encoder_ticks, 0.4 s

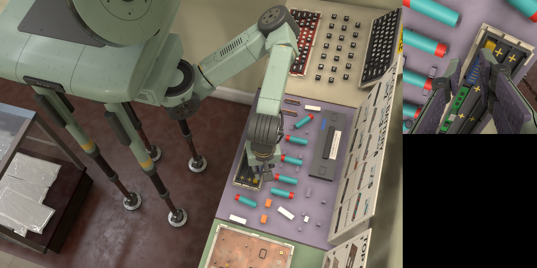R joints -44 113 66 124 58 96 -20, 533 -148 873, -1 1 -100, -92 -40 0, 22. Torso joints 495. Camera 655 -615 1991, -26 41 -87, 94 32 -12
1548,3330,2799,3460,2704,3141,1818,22,495

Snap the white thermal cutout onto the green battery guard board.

1618,3330,2852,3368,2740,3144,1401,19,495
